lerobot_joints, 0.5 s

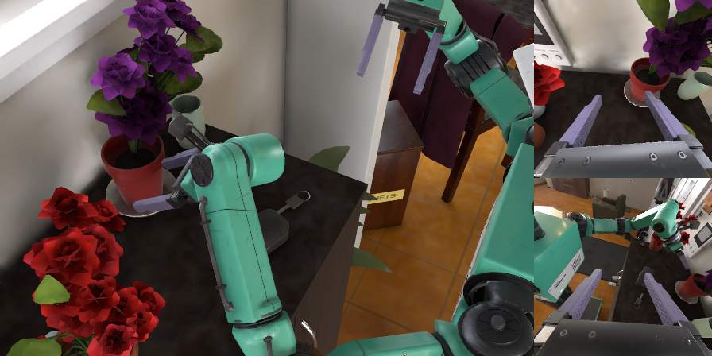R joints 82 50 -31 91 -49 100 -39, 341 -100 291, -7 84 -53, 98 15 11, 80. L joints 77 41 -40 92 -134 88 40, 617 169 158, 80 0 -60, 10 -99 13, 80. Torso joints 894. Camera 163 629 819, 33 -61 -72, -88 -48 0
{"right_j1.pos": 82.5, "right_j2.pos": 49.7, "right_j3.pos": -30.7, "right_j4.pos": 90.8, "right_j5.pos": -49.3, "right_j6.pos": 99.9, "right_j7.pos": -39.2, "right_grip.pos": 100, "left_j1.pos": 76.8, "left_j2.pos": 40.5, "left_j3.pos": -39.5, "left_j4.pos": 92.4, "left_j5.pos": -134.3, "left_j6.pos": 87.9, "left_j7.pos": 39.9, "left_grip.pos": 100, "t1.pos": 894.2}

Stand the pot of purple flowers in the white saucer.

{"right_j1.pos": 82.5, "right_j2.pos": 49.7, "right_j3.pos": -30.7, "right_j4.pos": 90.8, "right_j5.pos": -49.3, "right_j6.pos": 99.9, "right_j7.pos": -39.2, "right_grip.pos": 100, "left_j1.pos": 76.8, "left_j2.pos": 40.9, "left_j3.pos": -39.3, "left_j4.pos": 92.5, "left_j5.pos": -134.0, "left_j6.pos": 87.9, "left_j7.pos": 39.7, "left_grip.pos": 100, "t1.pos": 894.2}
